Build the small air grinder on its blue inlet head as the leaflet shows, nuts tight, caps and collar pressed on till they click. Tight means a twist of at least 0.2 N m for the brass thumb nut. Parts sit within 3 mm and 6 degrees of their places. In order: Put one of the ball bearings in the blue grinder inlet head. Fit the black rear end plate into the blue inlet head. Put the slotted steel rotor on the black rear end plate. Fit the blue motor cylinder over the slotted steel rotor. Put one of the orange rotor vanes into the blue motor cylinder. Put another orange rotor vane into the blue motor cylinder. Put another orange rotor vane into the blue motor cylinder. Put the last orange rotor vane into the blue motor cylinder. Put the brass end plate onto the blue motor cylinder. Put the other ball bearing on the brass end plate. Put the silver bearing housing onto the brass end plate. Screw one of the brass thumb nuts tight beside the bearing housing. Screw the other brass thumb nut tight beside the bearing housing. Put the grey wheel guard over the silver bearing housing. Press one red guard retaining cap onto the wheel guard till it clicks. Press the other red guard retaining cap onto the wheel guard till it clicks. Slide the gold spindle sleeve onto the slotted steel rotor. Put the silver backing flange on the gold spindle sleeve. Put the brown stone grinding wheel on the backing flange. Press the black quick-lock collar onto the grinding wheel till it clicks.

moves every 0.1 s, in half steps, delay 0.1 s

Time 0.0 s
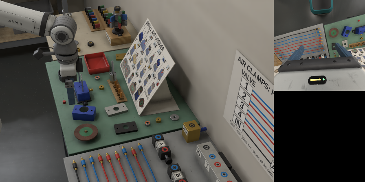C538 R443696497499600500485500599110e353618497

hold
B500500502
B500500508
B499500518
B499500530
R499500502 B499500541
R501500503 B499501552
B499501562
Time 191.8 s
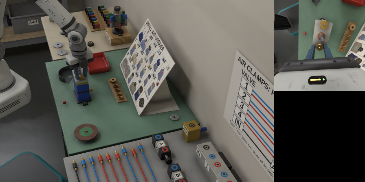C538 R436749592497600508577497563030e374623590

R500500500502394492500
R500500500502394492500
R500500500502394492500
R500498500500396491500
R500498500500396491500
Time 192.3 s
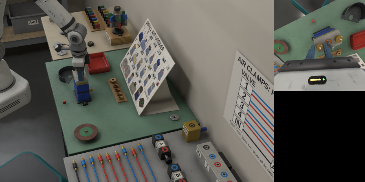C538 R436749592497600508489492599030e374622590

R500500500502394492500
R500500500502394492500
R500500500503394490500
R500500500503394490500
R500500500502396492500
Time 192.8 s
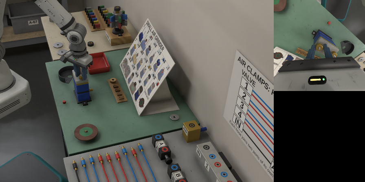C538 R436749592498600508411494545030e374622590

R502500501502396492500
R500500500502394492500
R500500500502394492500
R500500500503394490500
R500500500503394490500
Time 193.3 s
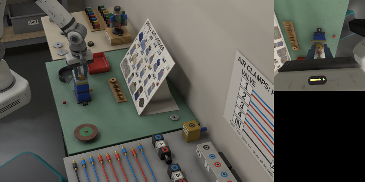C538 R436749592497600509413502451030e374623590

R498498499500396491500
R500498500496412491500
R500500500488442493500
R500500500485470494500
hold
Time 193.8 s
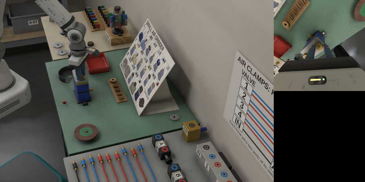C538 R436749592499600502470502404030e373622591

R500500500498498499500
R501500498
R500500500500500500470
hold
hold
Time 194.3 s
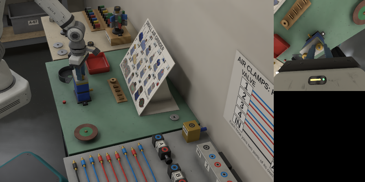C538 R436749592500600500473500404029e373622591

hold
hold
hold
R500500500500516500500
R501500498500542500500
R501500498500568500500
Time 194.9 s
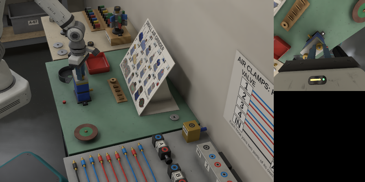C538 R436749592500600500465500406024e373622591

R501500498500592500500
R501500498501604498500
R501500498501608498500
R501500498503610499500
R499500497503610499500
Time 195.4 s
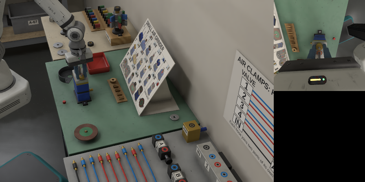C538 R436749592500600500405500468024e373622592

R499500497500608500500
R499500497500608500500
R499500497500610500500
R499500497500610500500
R496500498500608500500
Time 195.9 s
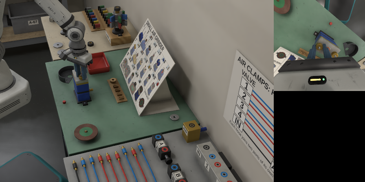C538 R436749592501600500423501564024e373622592

R496500498502608501500
R496500498502610501500
R496500498502610501500
R496500498502608501500
R496500500502608501500
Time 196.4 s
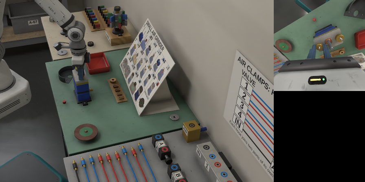C538 R436749592500600499513501599024e373622592

R496500500502610501500
R497500501502610501500
R497500501503608499500
R497500501503608499500
R497500501502610501500
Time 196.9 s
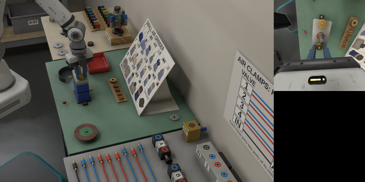C538 R436749592500600499591500542024e373622592

R497500501502610501500
R497500501501608498500
R499500502500608500500
R499500502502608501500
R499500502503608499500
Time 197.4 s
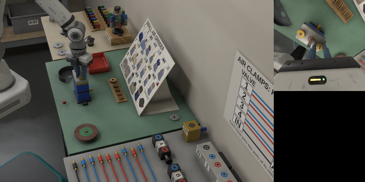C538 R436749592499600500583500445024e373622591

R499500502503600499500
R500500500500582500500
R500500500500556500500
R500500500500526500500
hold
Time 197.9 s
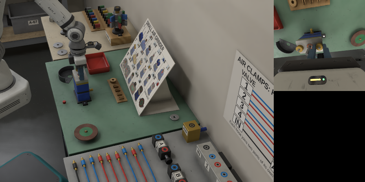C538 R436749592500600500525500403024e373622591

hold
R500500500500500500514
R500500500500500500506
hold
hold
hold
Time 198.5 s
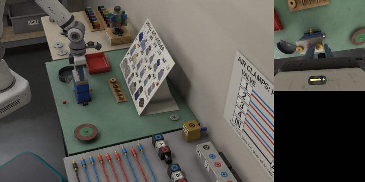C538 R436749592500600500524500403033e373622591

hold
R500498500502498501500
R500498500510488503500
R500500500516472504500
R500500500513440500500
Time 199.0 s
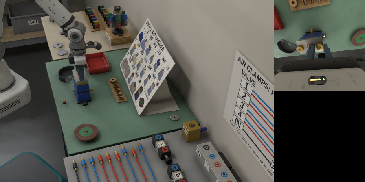C538 R436749592499600503528503404030e373622591

R500500500507410495500
R500500500502396492500
R500500500502394492500
R500500500502394492500
R500500500502394492500
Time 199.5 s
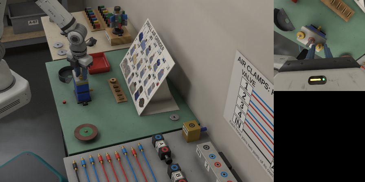C538 R436749592497600508588507453030e374623590

R500500500502394492500
R500500500502396492500
R500500500503396490500
R498500499503394490500
R498498499502394492500
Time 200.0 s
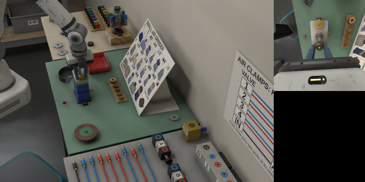C538 R436749592497600508588499547030e374623590

R500498500502394492500
R502500501502394492500
R500500500500396491500
R500500500500396491500
R500500500502394492500
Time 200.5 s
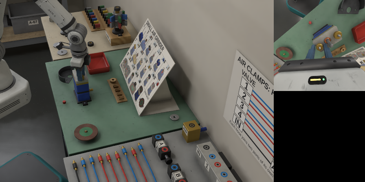C538 R436749592497600508509493599030e374622590

R500500500502394492500
R500500500503394490500
R500500500503394490500
R500500500502396492500
R500500500502396492500
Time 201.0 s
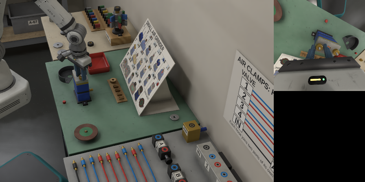C538 R436749592498600508422493562030e374622590

R500498500502394492500
R500498500502394492500
R500500500503394490500
R500500500503394490500
R500500500500394491500
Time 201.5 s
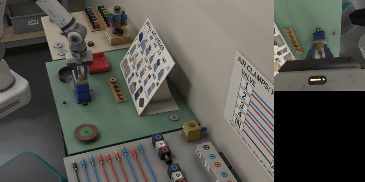C538 R436749592497600509405500469030e374623590

R500500500500396491500
R500500500500400491500
R500500500493426492500
R500500500486456493500
R500498500488480496500
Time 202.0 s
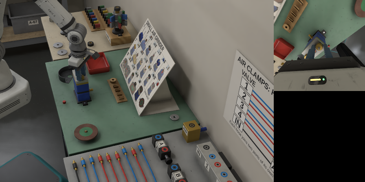C538 R436749592498600506465505407030e374622590

R500498500
hold
R500500500500502500470
hold
hold
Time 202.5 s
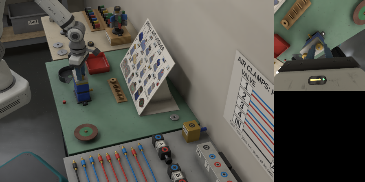C538 R436749592500600501473501404030e373622591

hold
R500500500500504500500
R500500500500528500500
R500500500500556500500
R500500500500582500500
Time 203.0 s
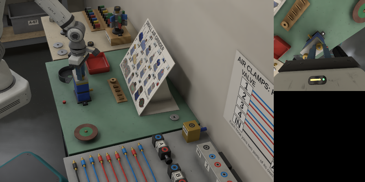C538 R436749592500600501465501406024e373622591

R500500500500598500500
R501500498500606500500
R501500498501608498500
R499500497501608498500
R499500497503608499500
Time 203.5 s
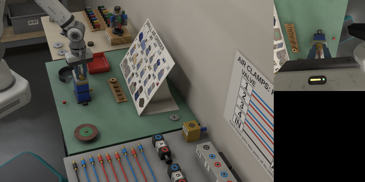C538 R436749592500600500405500469024e373622591

R499500497502608501500
R499500497500608500500
R498500499500608500500
R498500499500610500500
R498500499500610500500
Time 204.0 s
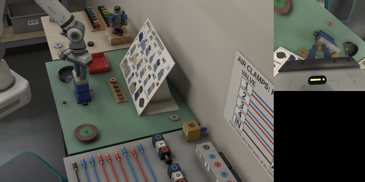C538 R436749592501600500423501563024e373622592

R498500499502608501500
R496500498502608501500
R496500498502608501500
R498500499502608501500
R498500499502608501500
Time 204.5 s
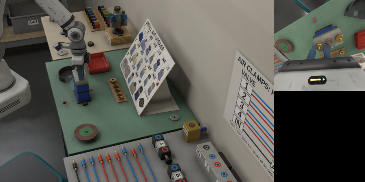C538 R436749592500600499513501599024e373622592

R497500501502608501500
R497500501501608498500
R497500501501608498500
R497500501502608501500
R497500501502610501500
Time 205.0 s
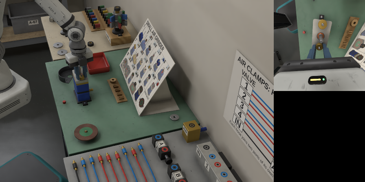C538 R436749592500600499591500542024e373622592

R497500501503610499500
R497500501501608498500
R499500502500608500500
R499500502500608500500
R499500502503606499500
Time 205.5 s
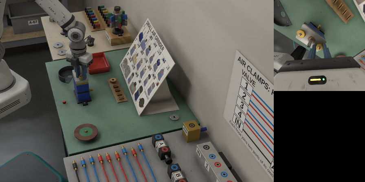C538 R436749592499600500583500445024e373622592

R500500500503592499500
R500500500500570500500
R500500500500540500500
hold
hold
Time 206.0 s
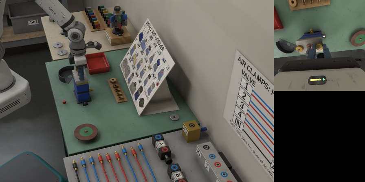C538 R436750592500600500526500403024e373622591

R500500500500500500515
R500500500500500500506
hold
hold
R500500500502498501500
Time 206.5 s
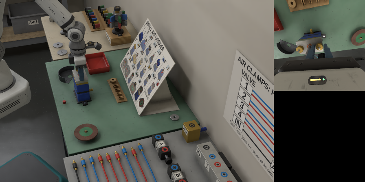C538 R436750592500600500525500403030e373622591

R500500500510488503500
R500500500516472504500
R500500500513440500500
R500500500505410496500
R499500502502396492500
